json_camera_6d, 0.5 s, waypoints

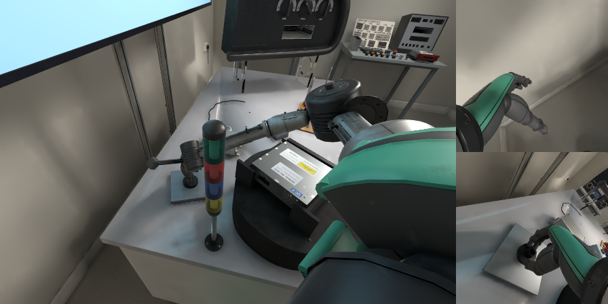R -134 90 710, -4 75 66, -22 -65 73, 28, tips 14 25 124, 24 69 125, 6 69 125, -10 40 65, -22 40 59. L -509 301 312, -5 75 65, 97 19 -14, 96, tips 15 12 123, 21 -106 124, 4 -106 125, -13 -107 122, -28 -104 102. Base. Head -42 38. Camera 1348, 6 -75 -66
{"right": {"position": [-0.134, 0.090, 0.710], "rotation": [-0.974, 0.118, -0.194, -0.223, -0.650, 0.726], "gripper": 0.028, "thumb": [0.014, 0.025, 0.124], "index": [0.024, 0.069, 0.125], "middle": [0.006, 0.069, 0.125], "ring": [-0.010, 0.040, 0.065], "little": [-0.022, 0.040, 0.059]}, "left": {"position": [-0.509, 0.301, 0.312], "rotation": [0.229, -0.629, 0.743, 0.972, 0.185, -0.143], "gripper": 0.096, "thumb": [0.015, 0.012, 0.123], "index": [0.021, -0.106, 0.124], "middle": [0.004, -0.106, 0.125], "ring": [-0.013, -0.107, 0.122], "little": [-0.028, -0.104, 0.102]}, "base": [0.000, 0.000, 0.000], "head": [-0.732, 0.662]}

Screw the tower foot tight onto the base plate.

{"right": {"position": [-0.133, 0.089, 0.710], "rotation": [-0.658, 0.471, -0.588, -0.752, -0.463, 0.470], "gripper": 0.018, "thumb": [0.015, 0.030, 0.124], "index": [0.024, 0.062, 0.126], "middle": [0.006, 0.064, 0.126], "ring": [-0.010, 0.040, 0.066], "little": [-0.022, 0.040, 0.059]}, "left": {"position": [-0.509, 0.301, 0.312], "rotation": [0.229, -0.629, 0.743, 0.972, 0.185, -0.142], "gripper": 0.096, "thumb": [0.015, 0.012, 0.123], "index": [0.021, -0.106, 0.124], "middle": [0.004, -0.106, 0.125], "ring": [-0.013, -0.107, 0.122], "little": [-0.028, -0.104, 0.102]}, "base": [0.000, 0.000, 0.000], "head": [-0.732, 0.661]}
